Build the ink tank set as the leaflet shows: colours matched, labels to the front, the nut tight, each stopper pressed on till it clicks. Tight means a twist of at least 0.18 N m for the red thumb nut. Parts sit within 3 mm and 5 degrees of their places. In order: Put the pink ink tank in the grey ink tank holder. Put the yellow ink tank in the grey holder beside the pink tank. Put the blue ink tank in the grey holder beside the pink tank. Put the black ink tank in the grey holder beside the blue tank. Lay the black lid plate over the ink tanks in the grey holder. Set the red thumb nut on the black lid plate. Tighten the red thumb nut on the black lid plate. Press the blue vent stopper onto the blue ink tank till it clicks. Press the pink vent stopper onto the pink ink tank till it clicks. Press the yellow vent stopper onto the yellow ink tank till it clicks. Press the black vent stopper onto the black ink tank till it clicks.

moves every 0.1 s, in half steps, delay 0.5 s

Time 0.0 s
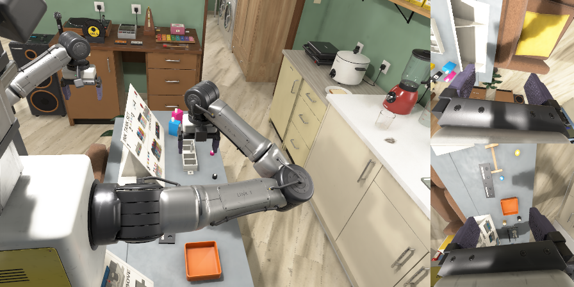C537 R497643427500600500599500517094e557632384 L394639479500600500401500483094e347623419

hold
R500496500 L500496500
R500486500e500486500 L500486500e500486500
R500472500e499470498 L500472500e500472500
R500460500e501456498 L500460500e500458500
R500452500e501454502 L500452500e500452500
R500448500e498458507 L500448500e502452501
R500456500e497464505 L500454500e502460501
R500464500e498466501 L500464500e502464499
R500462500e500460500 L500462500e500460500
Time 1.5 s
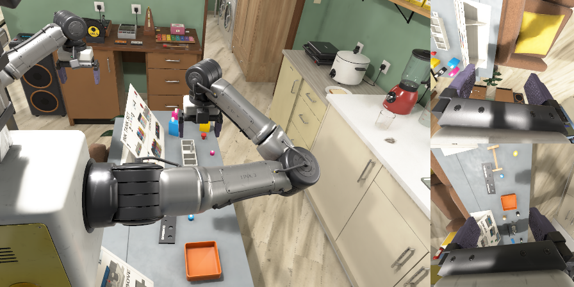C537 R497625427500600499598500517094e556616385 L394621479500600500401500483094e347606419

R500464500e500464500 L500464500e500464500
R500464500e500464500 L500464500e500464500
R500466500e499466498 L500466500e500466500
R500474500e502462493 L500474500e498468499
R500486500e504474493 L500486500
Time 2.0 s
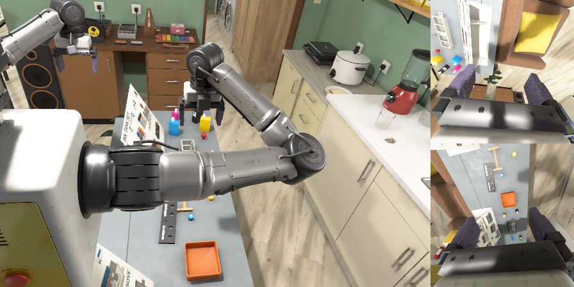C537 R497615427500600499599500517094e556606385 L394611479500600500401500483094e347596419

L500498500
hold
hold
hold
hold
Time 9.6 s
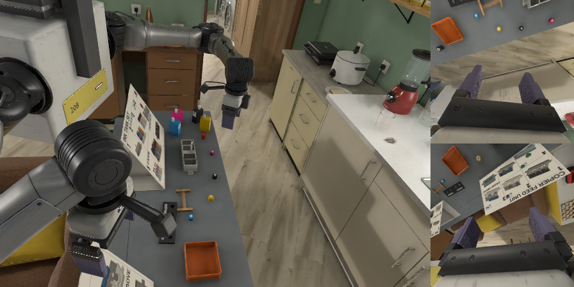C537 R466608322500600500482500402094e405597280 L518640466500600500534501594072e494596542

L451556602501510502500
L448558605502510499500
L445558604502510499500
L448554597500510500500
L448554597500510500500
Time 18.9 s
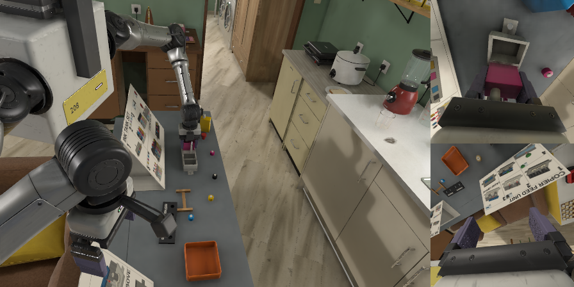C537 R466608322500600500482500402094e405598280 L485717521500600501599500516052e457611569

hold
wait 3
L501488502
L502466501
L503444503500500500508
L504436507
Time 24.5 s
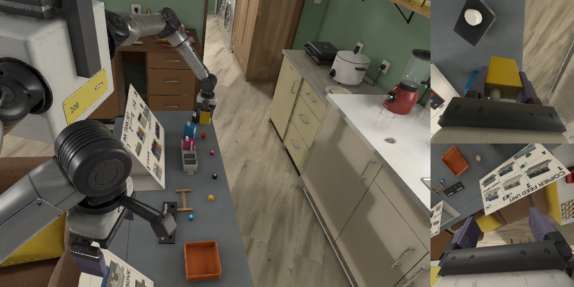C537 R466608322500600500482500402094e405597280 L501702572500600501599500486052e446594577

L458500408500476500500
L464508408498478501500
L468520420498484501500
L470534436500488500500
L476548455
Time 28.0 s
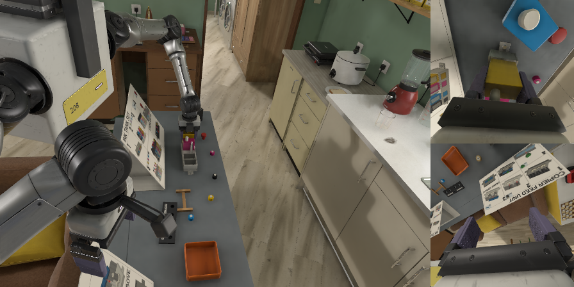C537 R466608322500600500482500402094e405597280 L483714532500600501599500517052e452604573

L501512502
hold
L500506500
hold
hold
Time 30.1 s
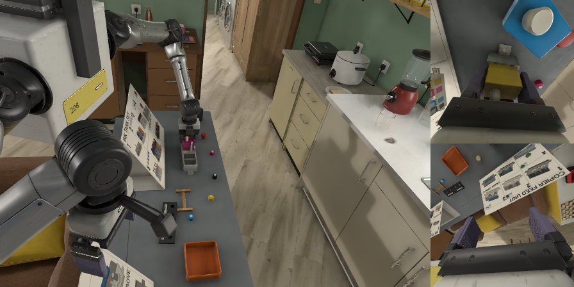C537 R466608322500600500482500402094e405597280 L483718532500600500599500517064e453607572

L500422515500512500500
L499436532500522500500
L500460548499534502500
L499490567499546502500
L498512578500550500500
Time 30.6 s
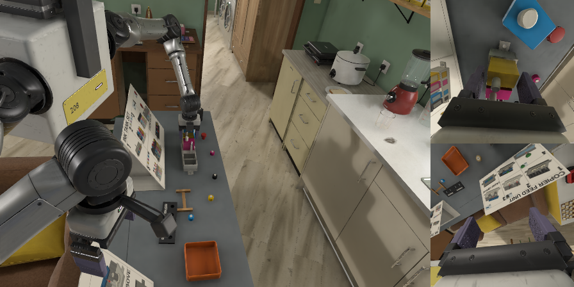C537 R466608322500600500482500402094e405597280 L484708532500600501599500515069e450601574

L499526565500538500500
L502528543500520500500
L504520520
L500508508500502500500
L501500504
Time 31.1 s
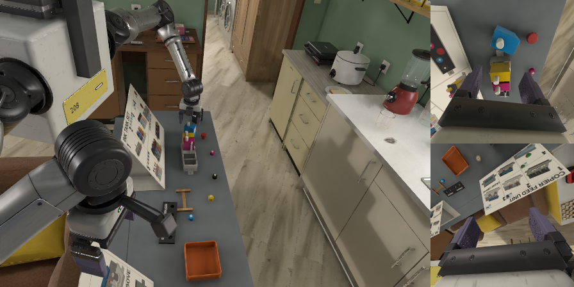C537 R466608322500600500482500402094e405597280 L483700546500600501598501482072e442591578

hold
hold
hold
L501520502
L499540504
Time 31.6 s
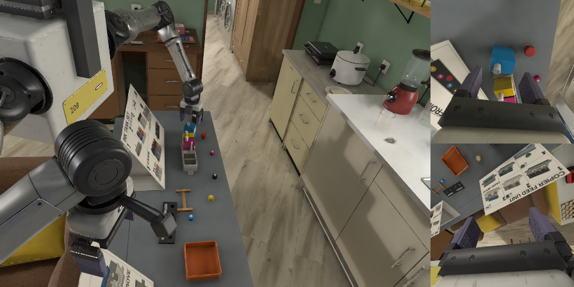C537 R466608322500600500482500402094e405597280 L484704552499600500596501473072e442592578

L499554502
L499556502
L498550501
L498536499500500500469
L498518499
L500506500
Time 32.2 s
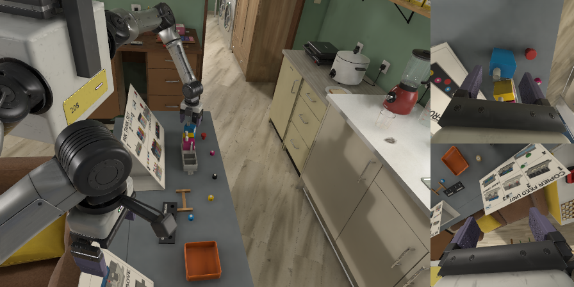C537 R466608322500600500482500402094e405597280 L484711553499600500596501473072e445597577

hold
hold
hold
hold
hold
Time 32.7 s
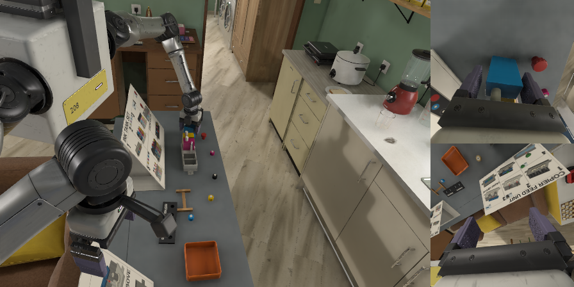C537 R466608322500600500483500402094e405597280 L483719553499600500596501473072e449602575

L500494500
L500472500
L501444502
L501418502
L499406498500498500500
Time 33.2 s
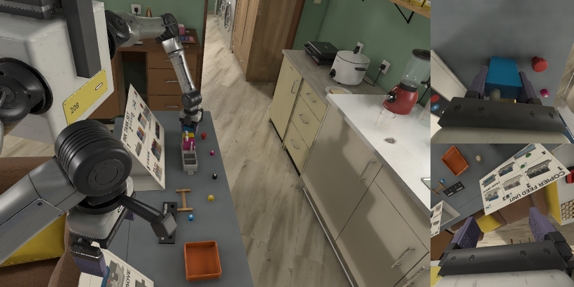C537 R466608322500600500483500402094e405597280 L483719553499600500596501473052e449602575

L500416494500496500500
L502430485500492500500
L506448463500486500500
L509462439500482500500
L509474412498476501500
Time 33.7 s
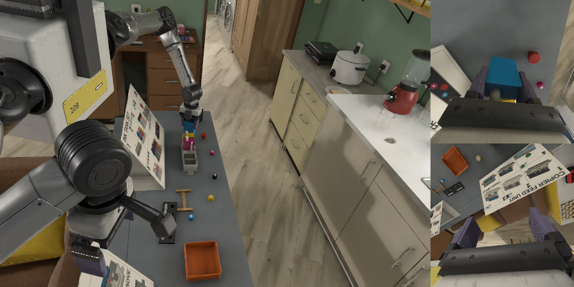C537 R466608322500600500482500402094e405597280 L483706553500600501596501473052e442592578

L510478393498470501500
L511484382500466500500
L511488382500468500500e563544475
L510498395500474500500e563544473
L512510415500480500500
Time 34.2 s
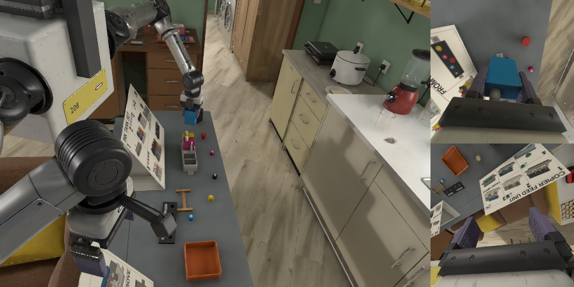C537 R466608322500600500482500402094e405597280 L485690540500600500599500488052e440588579

L505532440498488501500
L504548465498494501500
L500566487500496500500
L499576496
L498568499
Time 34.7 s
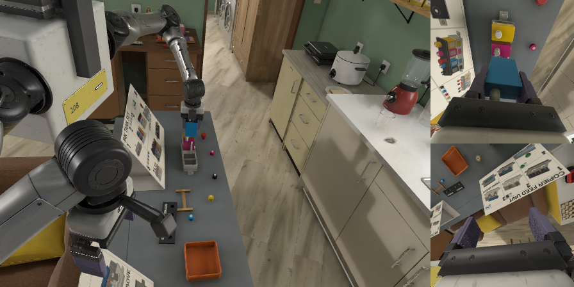C537 R466608322500600500482500402094e405597280 L487688514500600501599500512052e454600573

L498550501
L498526501
hold
hold
hold
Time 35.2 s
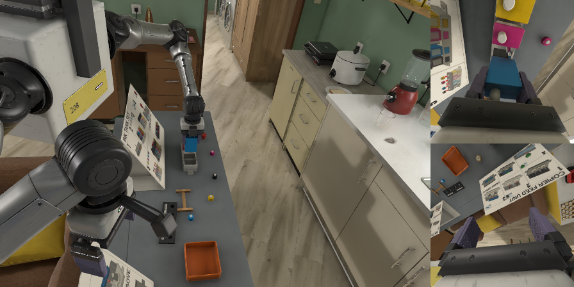C537 R466608322500600500483500402094e405597280 L488704507499600500599501517052e461611567

L501498502
hold
L501498502
hold
hold
hold
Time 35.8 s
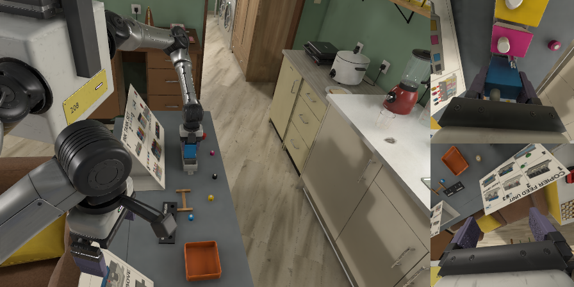C537 R466608322500600500482500402094e405597280 L487709507499600500599501517052e461612566

L499500502
L499500504499500498500
hold
L500502500
L500506500
L500510500
L500512500
L500512500
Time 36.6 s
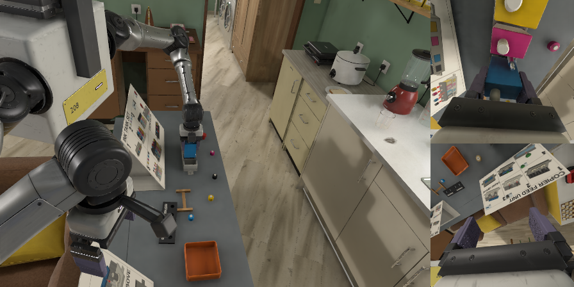C537 R466608322500600500482500402094e405597280 L487709508500600500599500517052e460612567

L498512501
L498512501
L500512500
L501510502
L501510502
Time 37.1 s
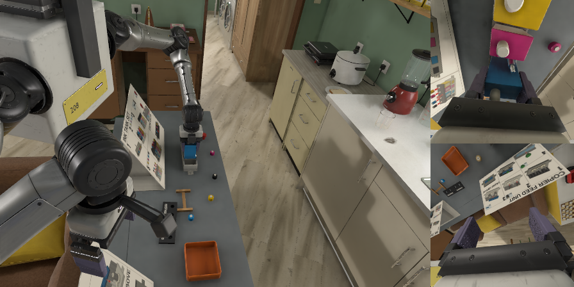C537 R466608322500600500482500402094e405597280 L487711508500600500599500517052e461613566

L500512500
L500512500
L500510500
L500510500e509500495
L498510501e510502493
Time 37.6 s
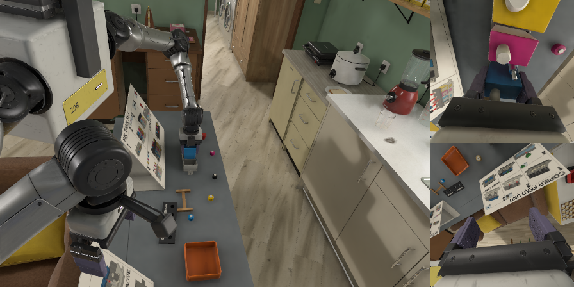C537 R466608322500600500482500402094e405597280 L487714508500600500599500517052e461615565

L501506502e503502497
hold
hold
L500500500500500500500
hold
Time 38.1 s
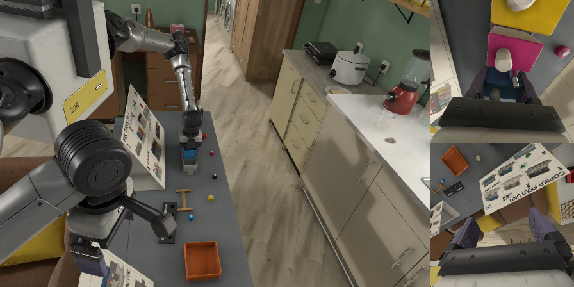C537 R466608322500600500482500402094e405597280 L487718508500600500599500517052e463616563

hold
hold
L500500500500500500514
L500500500500500500512
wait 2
L500498500
L500476500
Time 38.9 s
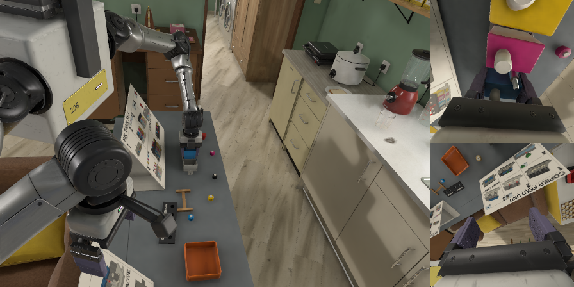C537 R466608322500600500482500402094e405597280 L487718508500600500599500517052e463616563

L501452502500500500508
L500436508
L500436515
L502442529500496500500
L507452544500494500500
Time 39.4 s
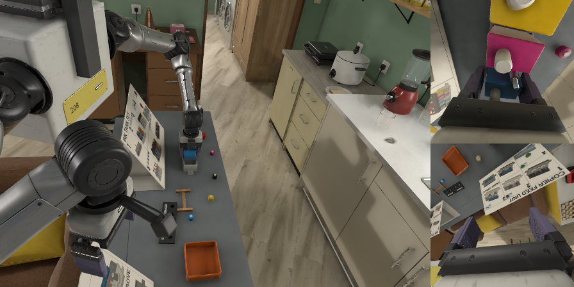C537 R466608322500600500482500402094e405597280 L487714508500600500599500517064e462615564

L504464563500488500500
L503476580500484500500
L505486601500476500500
L507496615500470500500
L504504620500466500500
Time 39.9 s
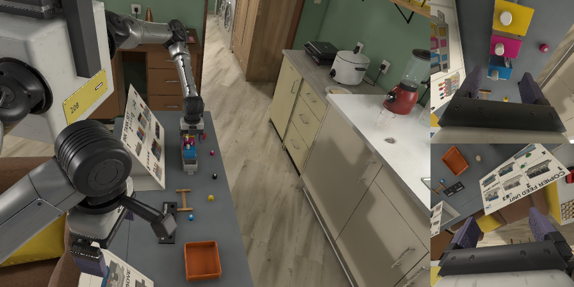C537 R466608322500600500482500402094e405597280 L488700514500600500598500519072e456604571

L502508620500464500500
L503508622500462500500
L504508624500464500500
L504508626502466499500
L504510626502468499500
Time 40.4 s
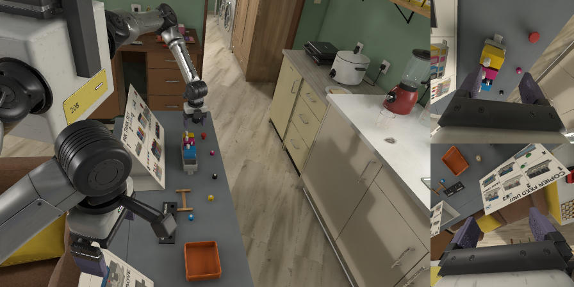C537 R466608322500600500483500402094e405597280 L489697540500600500591500541072e445593577

L501514616500474500500
L501516602500480500500
L502518577502488499500
L504520549502494499500
L502514522
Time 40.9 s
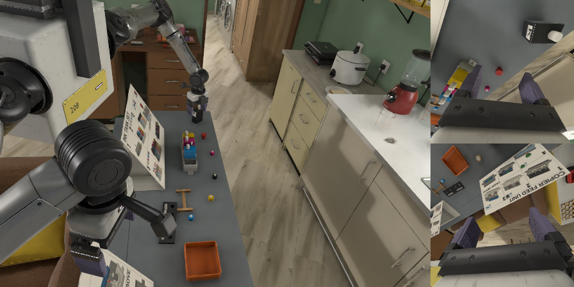C537 R466608322500600500482500402094e405597280 L490700574500600500573500569072e440589579

L500506506
L500502500
hold
hold
hold
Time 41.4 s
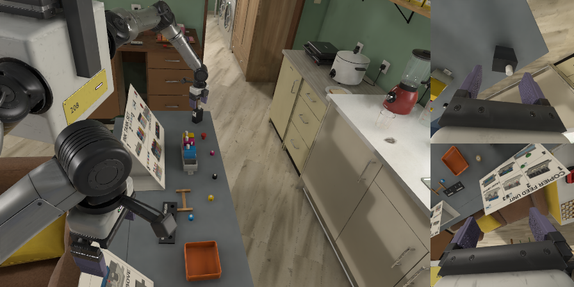C537 R466608322500600500482500402094e405597280 L491704592500600500565500576072e443593578

L503520497
L503540497499500502500
L503556497e535542483
L500558500500500500500
L502548499
L498534501500500500469
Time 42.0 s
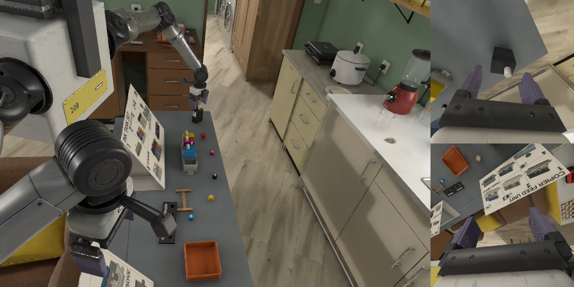C537 R466608322500600500483500402094e405597280 L491704592500600500565500576072e443594578

L502516501
hold
hold
hold
hold
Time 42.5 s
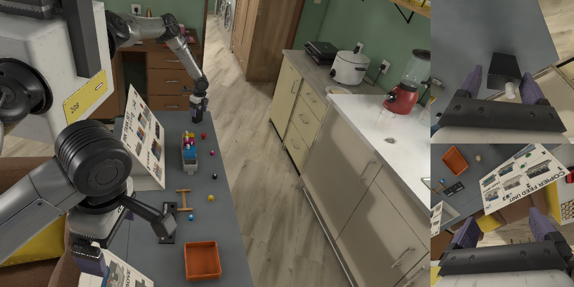C537 R466608322500600500483500402094e405597280 L491718591499600499565501576072e450604574

hold
hold
L499496498
L498476494
L498454488500498500500
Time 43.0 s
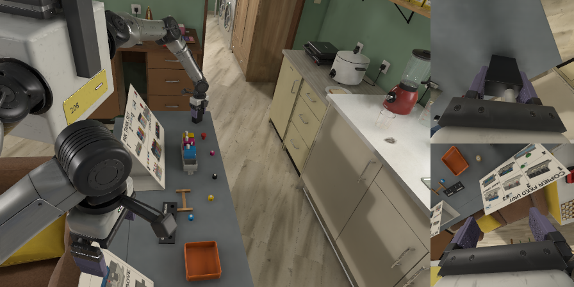C537 R466608322500600500483500402094e405598280 L492719592499600499565501576052e450605573

L498438471500488500500
L499434446500476500500
L497442421500460500500
L499452406500444500500
L500462402498430501500
L501468406498422501500
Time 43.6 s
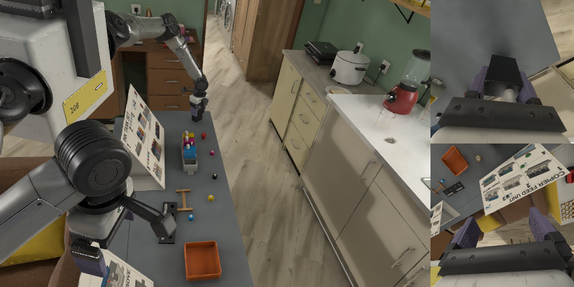C537 R466608322500600500483500402094e405597280 L491711588499600500562501578052e446598576

L498474411498420501500
L498476417500422500500
L499476421500420500500
L499478421498420501500
L497478421498420501500
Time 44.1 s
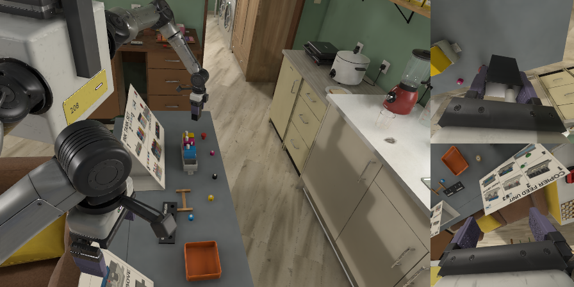C537 R466608322500600500482500402094e405597280 L491699567500600500521500598052e440589579

L497478420500420500500
L498478415500420500500
L496478409500420500500
L498476409500420500500
L499476406498422501500e541522484
